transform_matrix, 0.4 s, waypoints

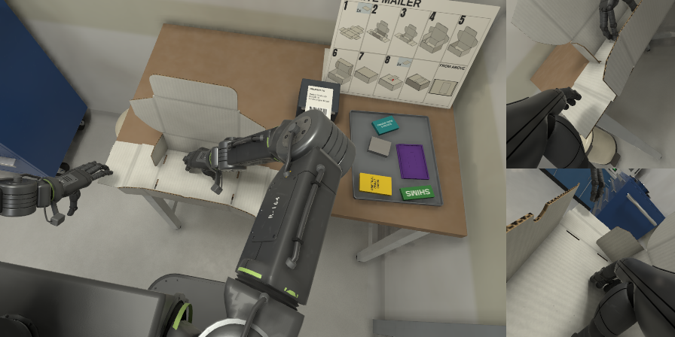R 462 -15 813, 2 2 -100, 24 97 3, 81, tips 12 -9 104, 17 86 105, 3 85 105, -11 87 102, -24 85 87. L 341 255 842, -1 1 -100, -92 39 1, 81, tips 13 31 89, 17 -110 90, 3 -111 91, -10 -111 87, -26 -106 69. Base. Camera 124 -215 1652, 41 6 -91, 17 -98 1
right matrix: -0.970 0.243 0.015 0.462 0.243 0.970 0.024 -0.015 -0.009 0.027 -1.000 0.813; gripper: 0.081; thumb: 0.012 -0.009 0.104; index: 0.017 0.086 0.105; middle: 0.003 0.085 0.105; ring: -0.011 0.087 0.102; little: -0.024 0.085 0.087
left matrix: -0.389 -0.921 -0.008 0.341 -0.921 0.389 0.007 0.255 -0.003 0.011 -1.000 0.842; gripper: 0.081; thumb: 0.013 0.031 0.089; index: 0.017 -0.110 0.090; middle: 0.003 -0.111 0.091; ring: -0.010 -0.111 0.087; little: -0.026 -0.106 0.069
base: 0.000 0.000 0.000

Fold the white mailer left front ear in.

right matrix: -0.970 0.243 0.009 0.462 0.243 0.970 0.019 -0.017 -0.004 0.021 -1.000 0.804; gripper: 0.079; thumb: 0.012 -0.006 0.104; little: -0.024 0.086 0.087
left matrix: -0.429 -0.903 -0.002 0.320 -0.903 0.429 0.001 0.258 0.000 0.002 -1.000 0.837; index: 0.018 -0.110 0.090; middle: 0.003 -0.110 0.091; little: -0.027 -0.105 0.070
